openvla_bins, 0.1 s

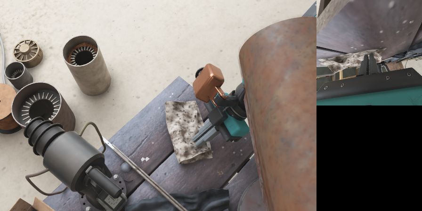R 100 84 993, -60 61 52, 40 79 -46, 4. Camera 1555, -9 -43 -90

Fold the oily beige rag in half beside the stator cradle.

128 128 128 128 128 129 16
